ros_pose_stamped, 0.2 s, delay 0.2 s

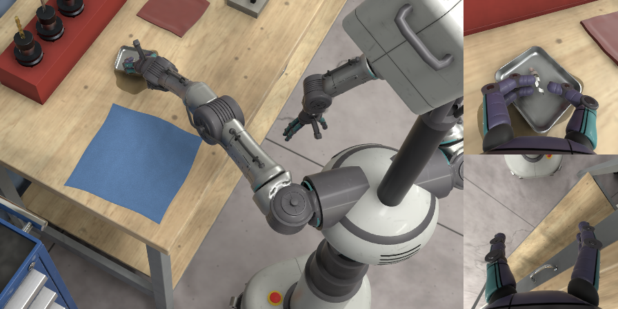R 274 30 905, 0 0 -100, 0 100 0, 83, tips 0 -50 96, 8 49 97, -8 49 97. L 571 378 920, 75 21 -62, 27 -96 0, 13, tips 0 13 84, 8 -11 84, -8 -12 85. Camera -440 510 2334, 43 -18 -88, -29 -96 5
right_pose: {position: {x: 0.2744, y: 0.0302, z: 0.9045}, orientation: {x: 0.000, y: 1.000, z: 0.000, w: 0.000}}
right_gripper: {position: 0.0832}
right_thumb: {thumb_x: 0.0000, thumb_y: -0.0498, thumb_z: 0.0961}
right_index: {index_x: 0.0076, index_y: 0.0490, index_z: 0.0969}
right_middle: {middle_x: -0.0076, middle_y: 0.0490, middle_z: 0.0969}
left_pose: {position: {x: 0.5707, y: 0.3782, z: 0.9196}, orientation: {x: -0.893, y: -0.121, z: -0.430, w: 0.058}}
left_gripper: {position: 0.0131}
left_thumb: {thumb_x: 0.0000, thumb_y: 0.0127, thumb_z: 0.0838}
left_index: {index_x: 0.0076, index_y: -0.0112, index_z: 0.0843}
left_middle: {middle_x: -0.0076, middle_y: -0.0122, middle_z: 0.0846}

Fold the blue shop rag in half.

left_pose: {position: {x: 0.5595, y: 0.3751, z: 0.9452}, orientation: {x: -0.893, y: -0.121, z: -0.430, w: 0.058}}
left_gripper: {position: 0.0130}
left_thumb: {thumb_x: 0.0000, thumb_y: 0.0131, thumb_z: 0.0838}
left_index: {index_x: 0.0076, index_y: -0.0110, index_z: 0.0838}
left_middle: {middle_x: -0.0076, middle_y: -0.0126, middle_z: 0.0845}
